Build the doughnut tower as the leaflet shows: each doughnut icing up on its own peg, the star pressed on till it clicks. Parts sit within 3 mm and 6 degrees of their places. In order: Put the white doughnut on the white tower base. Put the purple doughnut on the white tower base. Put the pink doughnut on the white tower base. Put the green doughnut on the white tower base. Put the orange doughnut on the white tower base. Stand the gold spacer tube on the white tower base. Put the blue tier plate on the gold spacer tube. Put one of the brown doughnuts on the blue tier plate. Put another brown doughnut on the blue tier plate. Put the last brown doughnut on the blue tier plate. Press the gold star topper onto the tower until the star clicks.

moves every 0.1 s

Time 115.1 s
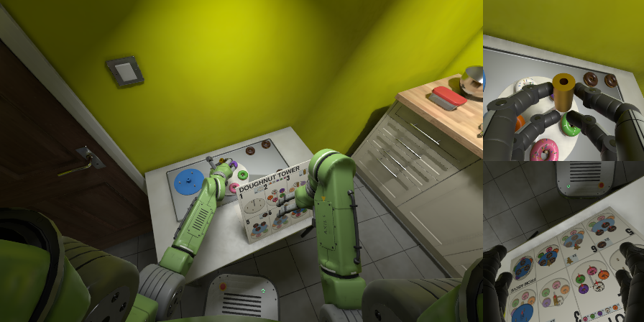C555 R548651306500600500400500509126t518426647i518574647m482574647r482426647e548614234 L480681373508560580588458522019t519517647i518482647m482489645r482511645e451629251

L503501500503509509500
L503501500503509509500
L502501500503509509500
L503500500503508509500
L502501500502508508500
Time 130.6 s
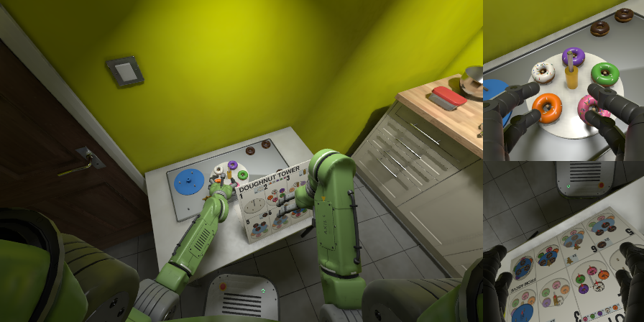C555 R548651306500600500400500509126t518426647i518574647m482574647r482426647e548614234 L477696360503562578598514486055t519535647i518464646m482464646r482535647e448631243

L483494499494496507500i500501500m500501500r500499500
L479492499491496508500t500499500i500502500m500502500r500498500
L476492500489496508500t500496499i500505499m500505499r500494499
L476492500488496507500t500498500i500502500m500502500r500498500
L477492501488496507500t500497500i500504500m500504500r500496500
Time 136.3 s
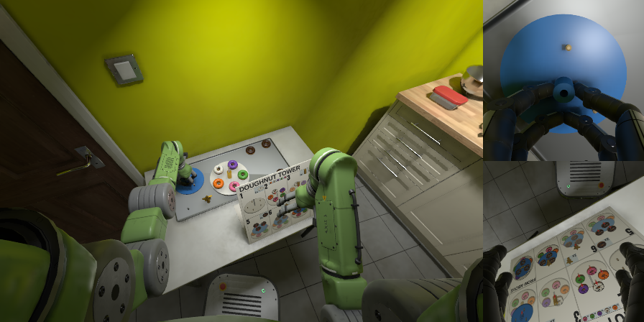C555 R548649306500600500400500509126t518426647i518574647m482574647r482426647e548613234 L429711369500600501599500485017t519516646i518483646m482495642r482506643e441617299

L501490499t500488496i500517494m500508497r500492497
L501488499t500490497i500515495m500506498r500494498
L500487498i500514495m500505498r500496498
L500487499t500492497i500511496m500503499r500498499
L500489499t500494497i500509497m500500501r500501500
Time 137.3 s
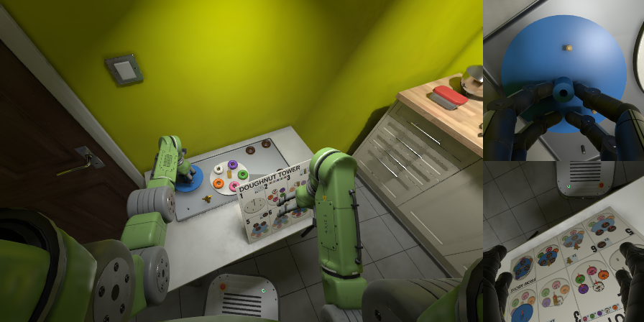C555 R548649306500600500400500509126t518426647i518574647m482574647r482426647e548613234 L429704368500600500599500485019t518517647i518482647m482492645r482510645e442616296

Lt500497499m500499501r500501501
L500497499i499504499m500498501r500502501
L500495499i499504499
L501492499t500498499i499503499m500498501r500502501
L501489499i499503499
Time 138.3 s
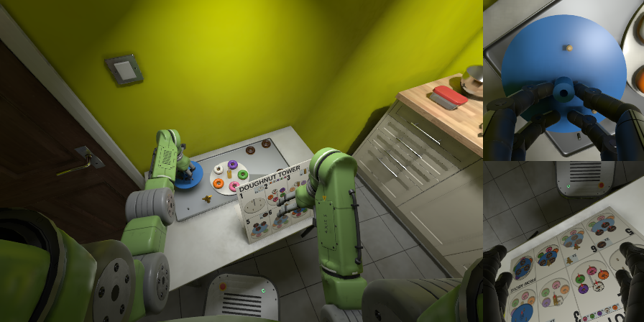C555 R548649306500600500400500509126t518426647i518574647m482574647r482426647e548613234 L431695369500600500599500484020t518518647i518482647m482489645r482512646e442614294

L510483501t500495498i499506498m500503499r500497499
L513485501500503500500t500494498i499509498m500505499r500496499
L515487501500504500500t500493498i498510497r500495499
L517488501499504501500i498510497m500503499r500497499
L518489501499504501500t500495498i498508497m500500499r500500499
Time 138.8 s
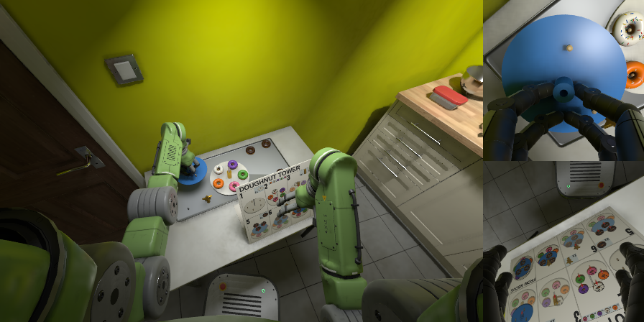C555 R548649306500600500400500509126t518426647i518574647m482574647r482426647e548613234 L437688370499600500598501479018t518517647i518483647m482493644r482508644e445611294

L519490501499505500500t500496499i498506498m500498501r500502501
L519491501500505500500i498505498m500497501r500503501
L519492501500505500500t500497499i498504498m500497501r500503501
L519494501500505500500i499503499m500497501r500503501
L519495501500505500500i499503499
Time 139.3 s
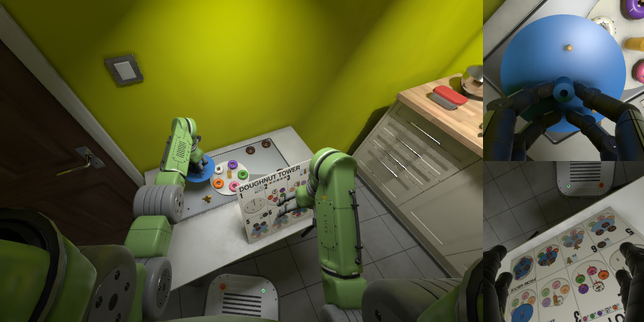C555 R548649306500600500400500509126t518426647i518574647m482574647r482426647e548613234 L447684371498600499595501470019t518518647i518482647m482490645r482511645e449609295

L519497501500505500500i499503499
L517498501500505499500i499504499
L514498500500504499500i499505499m500501500
L511498500500503500500i499506499r500499500
L508498499500502500500i499505499
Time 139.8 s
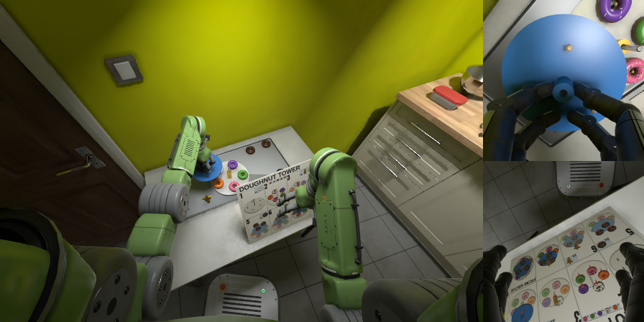C555 R548649306500600500400500509126t518426647i518574647m482574647r482426647e548613233 L455683371498600499593501463019t518517647i518482647m482490646r482512646e452609296

L505499499i498505498
Li499504498m500499500r500501500
Lt500498499i499503498
Li499503499m500498500r500502500
Lt500497499i499504499m500499500r500501500
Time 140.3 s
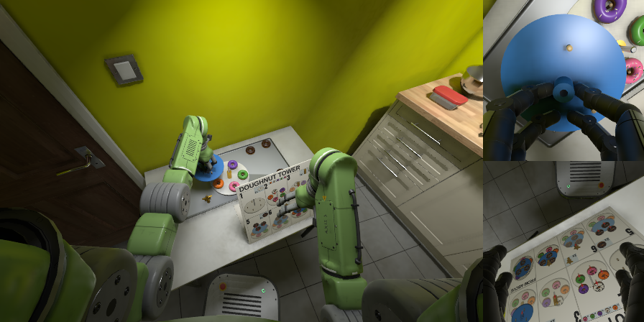C555 R548649306500600500400500509126t518426647i518574647m482574647r482426647e548613234 L456683372499600499593501462020t518518647i518482647m482489646r482513646e453609296

L501498499500501500500t500494499i499508498m500504499r500496499
L503498499t500493498i499511497m500507498r500493498
L505499500500501500500i499511497
L507499500500502500500t500495498i499508497m500501499r500499499
L509499500t500496498i499506498m500498500r500502500
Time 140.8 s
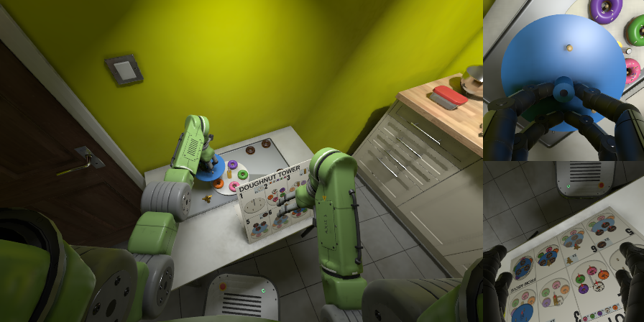C555 R548649306500600500400500509126t518426647i518574647m482574647r482426647e548613234 L458683372498600498592501460018t518517647i518483647m482494644r482508644e454608297

L511499499500503500500i499505498m500497501r500503501
L513499500500503500500t500497499i498504499m500497501r500503501
L516499501500504500500i499503499m500497501r500503501
L517499501500504500500i498504498
L518499500500504500500i498504498m500499500r500501500
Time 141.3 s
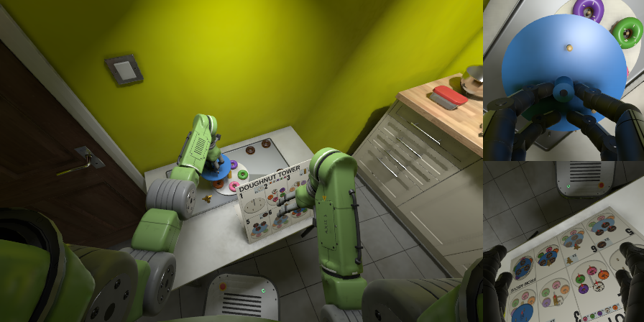C555 R548649306500600500400500509126t518426647i518574647m482574647r482426647e548613234 L465683373498600498589501455020t518518647i518482647m482490645r482512645e457608298

L517499500500504500500t500496499i498506498m500501500r500499500
L517499500500504500500t500495498i498507498m500503499r500497499
L517499500499504500500t500494498i498508498m500504499r500496499
L517500500499504500500i498507498m500502499r500498499
L516499501500503500500t500496499i498507498
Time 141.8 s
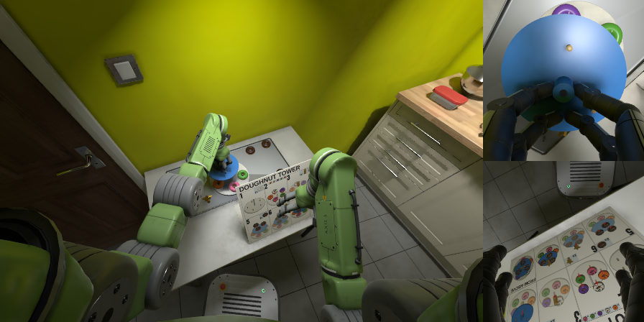C555 R548649306500600500400500509126t518426647i518574647m482574647r482426647e548613234 L474683373497600497586501449019t518517647i518482647m482493644r482509645e461607300

L514501500500502500500i498505499m500498501r500502501
L512501500t500497499i498505498m500497501r500503501
L509501500500501500500i499504499r500503501
L507501500t500498499i499503499m500497501
L505501499i499503499r500502501
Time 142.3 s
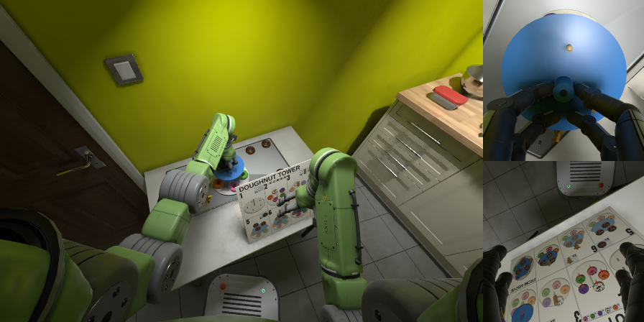C555 R548649306500600500400500509126t518426647i518574647m482574647r482426647e548613233 L480684374497600497584501446020t518518647i518482647m482490645r482512645e463606302

Li499504498m500499500r500501500
Lt500496499i499506498m500502500r500499500
L500499499t500495498i499507498m500503499r500497499
Lt500493497i499508497m500505498r500495498
Lt500494498i499508498m500503499r500497499
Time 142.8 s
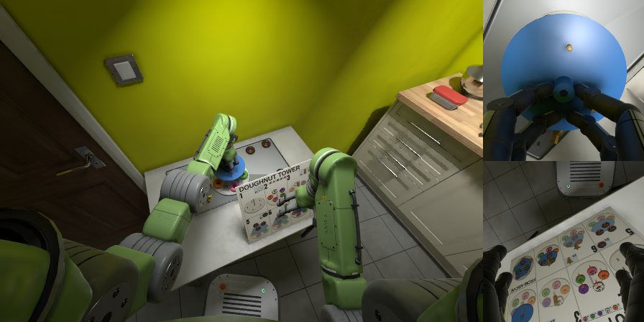C555 R548649306500600500400500509126t518426647i518574647m482574647r482426647e548613233 L481684374497600497584501446019t518517646i518482647m482492645r482510645e464606302

L499499499t500496499i498507498m500501500r500499500
L498500500498500500500i498507498
L498501500i498506498m500499500r500501500
L499501499i498505499m500498501r500502501
L499502498t500497499i498504499m500497501r500503501
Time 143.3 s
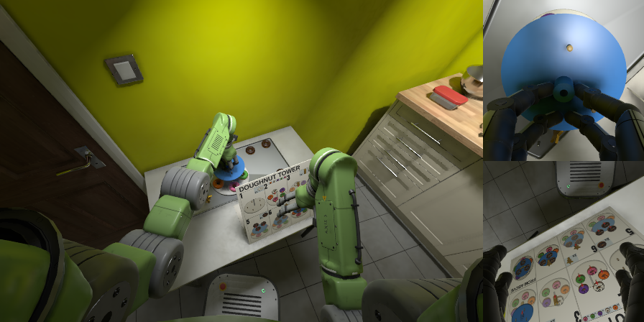C555 R548649306500600500400500509126t518426647i518574647m482574647r482426647e548613233 L480685374497600495584500446019t518517647i518482647m482492645r482510645e464606304

L500501498i499504499m500497501r500503501
L500501499i499503499
L500501499t500498500i499503499m500498501
L500501499t500498499i499503498
L500501499i499504499
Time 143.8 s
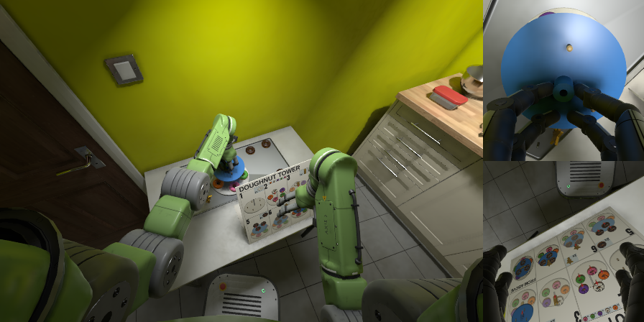C555 R548649306500600500400500509126t518426647i518574647m482574647r482426647e548613233 L480686374497600495584500447020t518518647i518482647m482489646r482512646e464606304

L499501499i499503499r500501500
L499502499t500497499i499505499m500501499r500499500
L499502499t500495499i499507498m500503499r500497499
Li499508497m500504498r500496498
L500499499t500494498i499508497r500497499
